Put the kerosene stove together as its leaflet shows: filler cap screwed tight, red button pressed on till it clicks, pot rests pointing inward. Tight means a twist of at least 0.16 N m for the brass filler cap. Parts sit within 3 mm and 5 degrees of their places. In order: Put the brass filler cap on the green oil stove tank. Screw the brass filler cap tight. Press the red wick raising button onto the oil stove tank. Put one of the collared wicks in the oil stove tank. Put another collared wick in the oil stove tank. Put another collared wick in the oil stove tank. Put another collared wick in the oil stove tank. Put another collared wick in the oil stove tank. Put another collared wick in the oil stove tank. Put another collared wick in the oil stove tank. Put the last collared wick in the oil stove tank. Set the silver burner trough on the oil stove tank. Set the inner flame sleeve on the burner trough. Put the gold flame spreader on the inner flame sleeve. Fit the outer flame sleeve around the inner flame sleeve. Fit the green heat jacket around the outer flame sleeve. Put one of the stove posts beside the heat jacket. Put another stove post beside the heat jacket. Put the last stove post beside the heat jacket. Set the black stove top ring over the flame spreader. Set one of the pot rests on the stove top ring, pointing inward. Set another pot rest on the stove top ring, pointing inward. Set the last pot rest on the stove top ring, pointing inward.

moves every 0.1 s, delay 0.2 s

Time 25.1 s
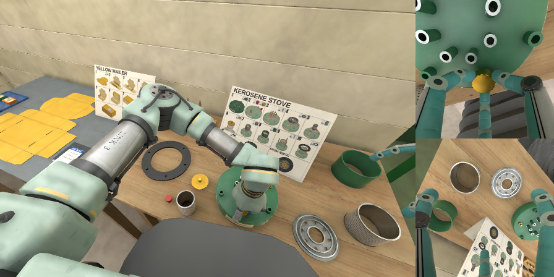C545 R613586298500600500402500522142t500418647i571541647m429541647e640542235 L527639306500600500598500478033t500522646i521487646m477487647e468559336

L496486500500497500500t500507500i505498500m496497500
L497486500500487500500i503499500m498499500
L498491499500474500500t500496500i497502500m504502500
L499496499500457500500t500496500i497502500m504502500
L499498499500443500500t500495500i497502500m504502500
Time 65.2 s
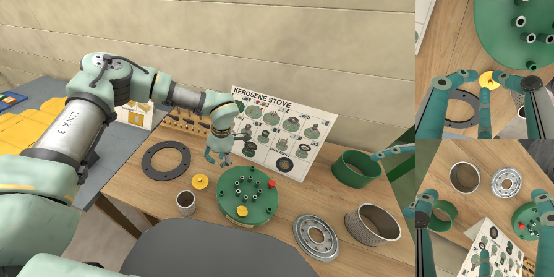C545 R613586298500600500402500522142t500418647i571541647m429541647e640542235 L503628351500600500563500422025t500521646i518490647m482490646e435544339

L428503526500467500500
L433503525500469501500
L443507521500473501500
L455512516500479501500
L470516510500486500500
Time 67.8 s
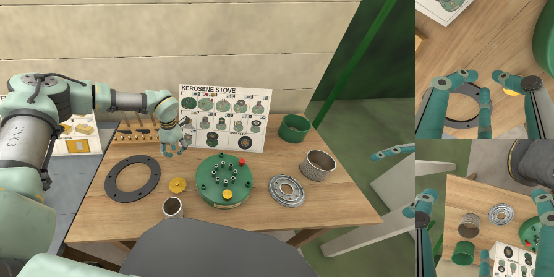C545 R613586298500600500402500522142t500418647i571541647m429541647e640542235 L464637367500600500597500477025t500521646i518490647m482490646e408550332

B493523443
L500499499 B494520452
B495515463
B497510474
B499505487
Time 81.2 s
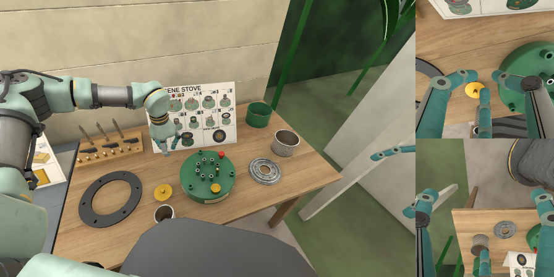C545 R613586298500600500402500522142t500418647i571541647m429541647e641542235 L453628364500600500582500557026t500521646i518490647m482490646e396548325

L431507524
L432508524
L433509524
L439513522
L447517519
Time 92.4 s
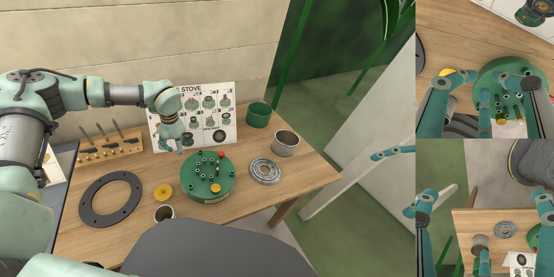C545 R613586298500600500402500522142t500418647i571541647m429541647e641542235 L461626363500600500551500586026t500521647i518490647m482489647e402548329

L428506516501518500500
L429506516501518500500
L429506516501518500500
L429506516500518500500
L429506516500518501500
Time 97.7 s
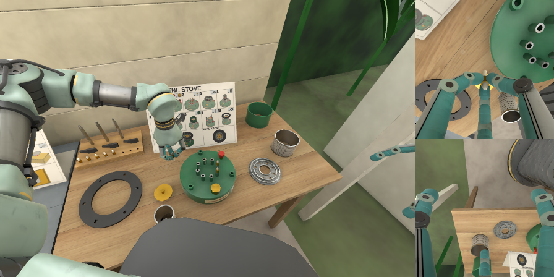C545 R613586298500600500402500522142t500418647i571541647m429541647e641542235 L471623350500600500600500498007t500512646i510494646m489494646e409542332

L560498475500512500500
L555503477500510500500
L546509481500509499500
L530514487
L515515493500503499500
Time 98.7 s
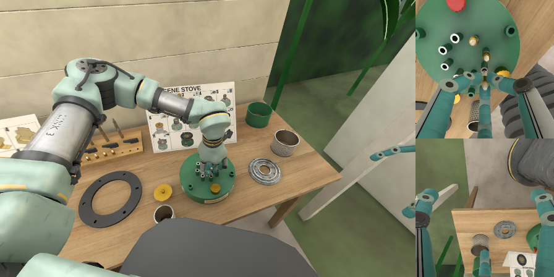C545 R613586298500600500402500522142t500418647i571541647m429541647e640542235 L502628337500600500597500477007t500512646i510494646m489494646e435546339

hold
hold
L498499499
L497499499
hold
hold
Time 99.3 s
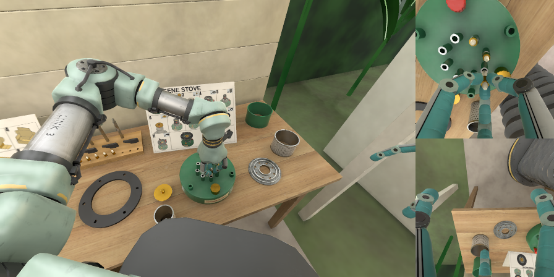C545 R613586298500600500402500522142t500418647i571541647m429541647e640542235 L502628337500600500597500477007t500512646i510494646m489494646e435546339

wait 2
L499499499
L499500499
L499502499
L499503499
L499504499
L499504499
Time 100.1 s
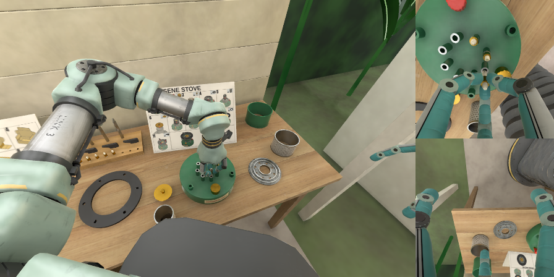C545 R613586298500600500402500522142t500418647i571541647m429541647e640542235 L502629337500600500597500477007t500512646i510494646m489494646e435546339

L499505499i488508492m512509492
L499505499
L499505499
L499505499
L499505499
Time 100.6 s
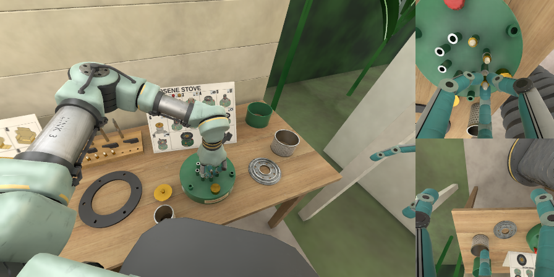C545 R613586298500600500402500522142t500418647i571541647m429541647e640542235 L502631337500600500597500477007t500512646i510495646m489495646e435548339

L499505499
L499506499
L499506499
L499506499
L499505499
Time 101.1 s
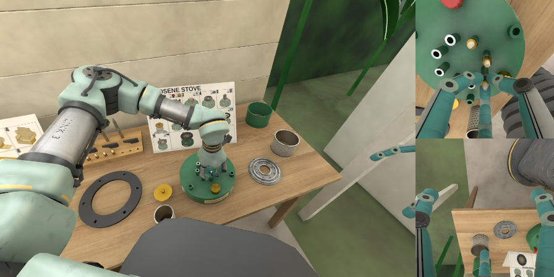C545 R613586298500600500402500522142t500418647i571541647m429541647e640542235 L502634337500600500597500477007t500512646i510495646m489495646e436550339

hold
hold
L499499499
hold
hold
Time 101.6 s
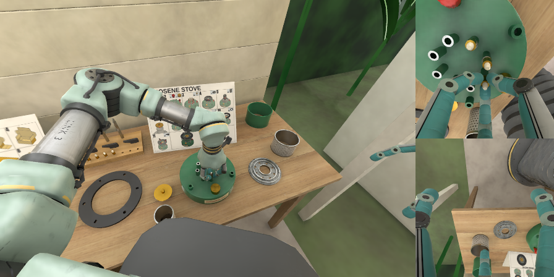C545 R613586298500600500402500522142t500418647i571541647m429541647e640542235 L502635337500600500597500477007t500512646i510495646m489495646e436551339

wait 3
L498498499t500493496i492506495m509505495
Lt500498499i497502499m503502499
Lt500501500i501499500m499500500
L499497499t500502500i502499500m498499500
Lt500503500i503498500m497498500
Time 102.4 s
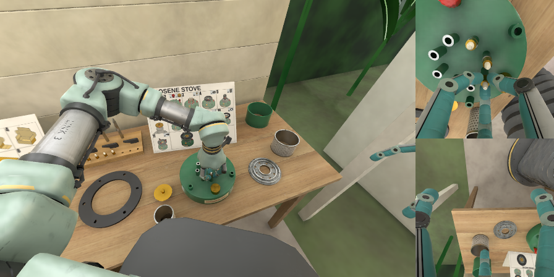C545 R613586298500600500402500522142t500418647i571541647m429541647e640542235 L502635337500600500597500477009t500513647i511494647m489494647e436551339

L499495499t500504500i504498500m496498500
L499490499t500504500i504497500m496498500
L499482499t500503500
L497472500500499500500m499499500
L494467501500497500500t500503500i503498500m498498500
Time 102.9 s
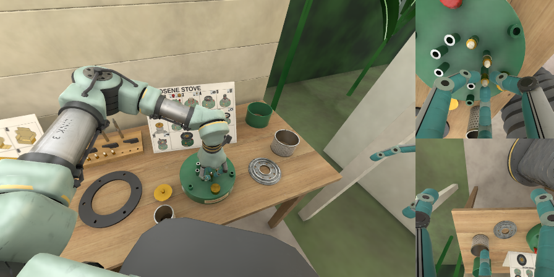C545 R613586298500600500402500522142t500418647i571541647m429541647e640542235 L502632337500600500597500477020t500518647i515491647m484492646e435549339

L485471504500490500500
L474480507500482500500i502499500
L460492512500473500500
L449499516500465500500
L439504519500458500500
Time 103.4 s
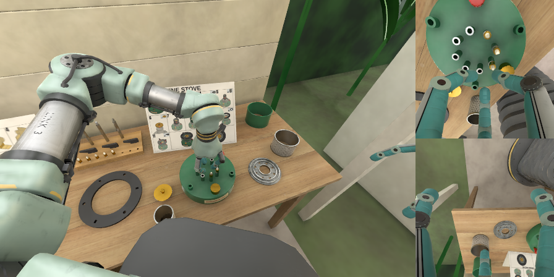C545 R613586298500600500402500522142t500418647i571541647m429541647e640542235 L494622340500600500600500495025t500521647i518490647m482490646e426543337

L433506521500453500500
L430506522500451500500
L429506522500450501500
L429506522500450501500
L429507523500450501500
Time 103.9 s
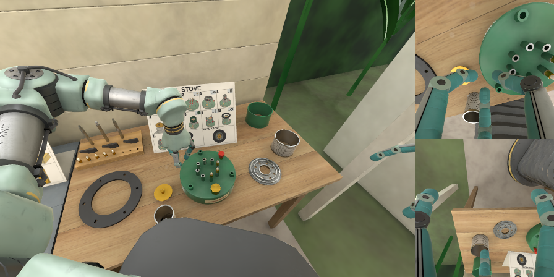C545 R613586298500600500402500522142t500418647i571541647m429541647e641542235 L467625350501600500581500559026t500521647i518489647m482490646e402547329

L429507523500450500500
L429507523500450500500
L429506522500450501500
L429506522500451501500
L429506522500451501500
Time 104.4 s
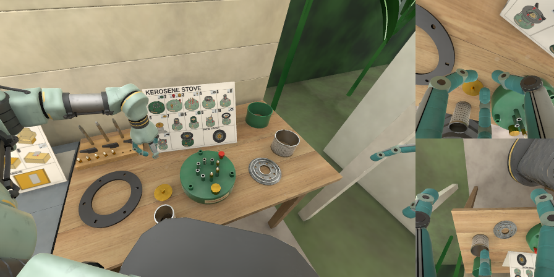C545 R613586298500600500402500522142t500418647i571541647m429541647e641542235 L438628361501600500519500598026t500521647i518489647m482490646e384552317

L430506523501451501500
L432506522501451501500e490505490
L435506521501454501500e494504493
L441505518500458501500
L448505515500464500500
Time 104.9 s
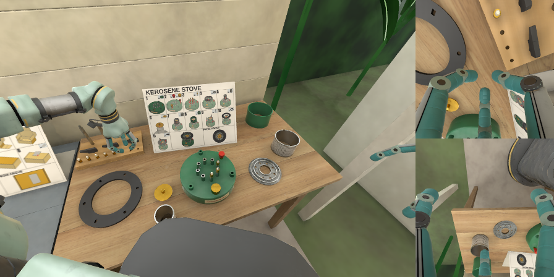C545 R613586298500600500402500522142t500418647i571541647m429541647e641542235 L408631371500600500448500586026t500521647i518489647m482490646e377555310

L459509512501471500500
L469514509501478501500
L480517506501486501500
L490516503500492501500
L496511501
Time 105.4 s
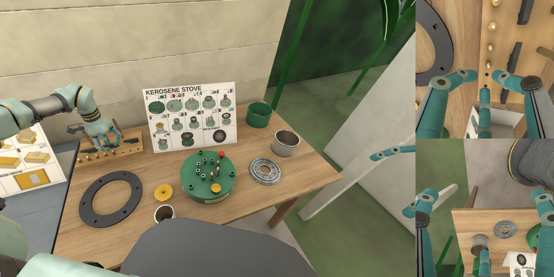C545 R613586298500600500402500522142t500418647i571541647m429541647e641542235 L391636377500600500418500557026t500521647i518489647m482490646e378558310

hold
hold
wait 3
L501498498
hold
hold
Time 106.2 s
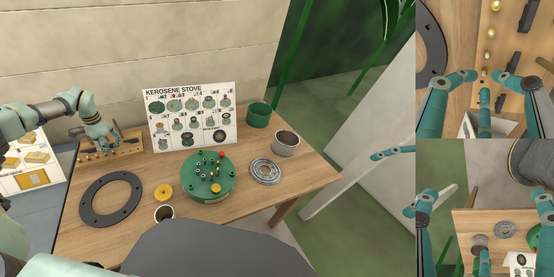C545 R613586298500600500402500522142t500418647i571541647m429541647e641542235 L390640378500600500416500555026t500521647i518489647m482490646e378560311

L501498499
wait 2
L500507499
L500516499
L500522499
L500521499t500496500i496502500m503502500
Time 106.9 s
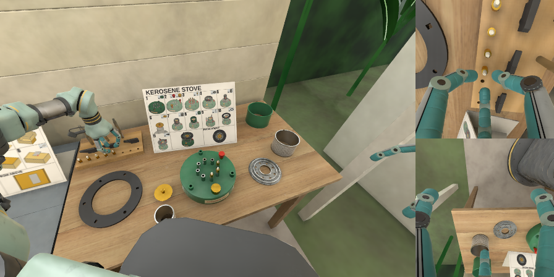C545 R613586298500600500402500522142t500418647i571541647m429541647e641542235 L390641378500600500416500555026t500521647i518489647m482490646e379561311

L500514499501500499500t500495500m504502500
L500507499t500495500i496503500m504502500
L500502499t500495500i496503500m504502500
L500501498t500495500i496503500m504502500
Lt500495500i495502500m504502500
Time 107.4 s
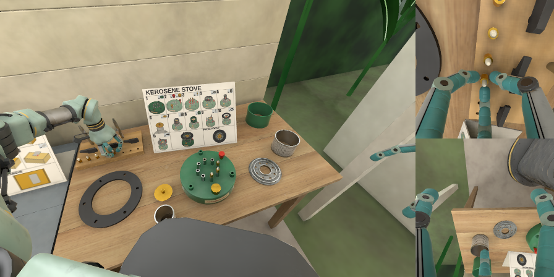C545 R613586298500600500402500522142t500418647i571541647m429541647e641542235 L390648378501600500416500555017t500516647i514492647m485492647e380564312

L500500499t500495500i495502500m504503500
L500500499t500498499i497501499m502501499
L500499499t500495497i492505495m507504496
L500492499t500491495i488508492m512507492
L501482499t500490494i486508491m514508491
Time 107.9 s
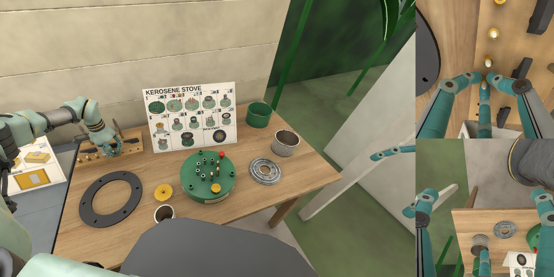C545 R613586298500600500402500522142t500418647i571541647m429541647e641542235 L390648378501600500416500555009t500512647i511493647m488493647e380564312

L506469498
L513461496500501500500i487507492m513507493
L529459494500502500500
L545463491500503500500
L557471489500504500500
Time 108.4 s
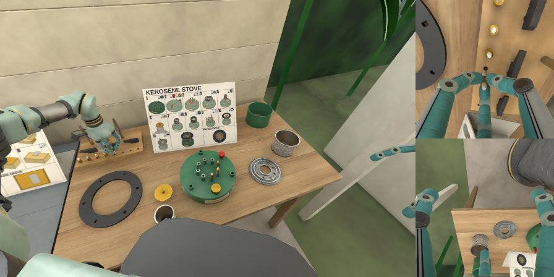C545 R613586298500600500402500522142t500418647i571541647m429541647e641542235 L393639377501600500417500555007t500511646i510494646m489494646e378558310

L563478488500505500500
L565484488499505500500e516491518
L566488488499505500500
L566490488499505500500
L567491488500505500500
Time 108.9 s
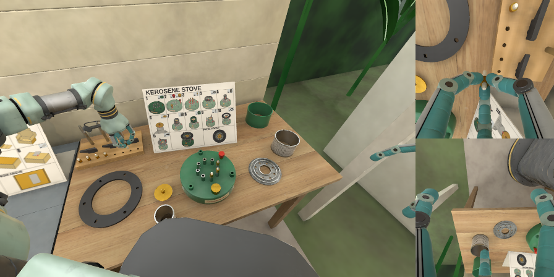C545 R613586298500600500402500522142t500418647i571541647m429541647e641542235 L417628373500600500420500560007t500511646i510494646m489494646e381554314

L567492488500505500500
L567492487500504500500
L566493487500504499500
L566493487500505499500
L566493488500505499500
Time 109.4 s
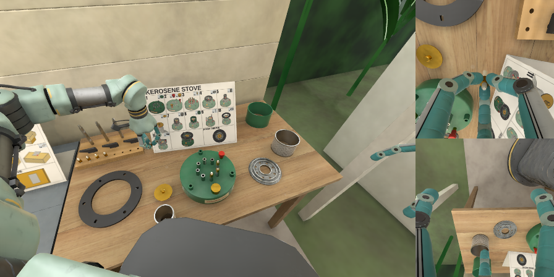C545 R613585298500600500402500522142t500418647i571541647m429541647e641542235 L446625367500600500425500566007t500511646i510494646m489494646e394553324

L567492488500505500500
L567492488500505500500
L566493488500505499500
L566494488500505499500
L565497488500504499500
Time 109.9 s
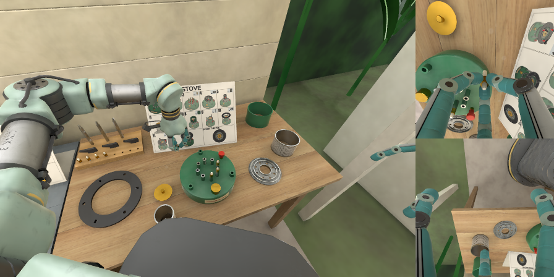C545 R613586298500600500402500522142t500418647i571541647m429541647e641542235 L475622362500600500430500571007t500511646i510494646m489494646e413552334

L560503488500504500500
L551509490500504500500
L534514493
L517515496
L505511498
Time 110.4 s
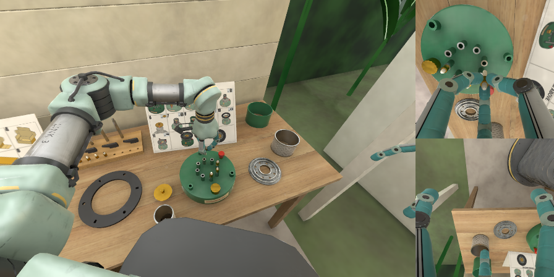C545 R613586298500600500402500522142t500418647i571541647m429541647e640542235 L500623357500600500434500575007t500511646i510494646m489494646e434555339

Lt500491496m512508492
hold
hold
hold
hold
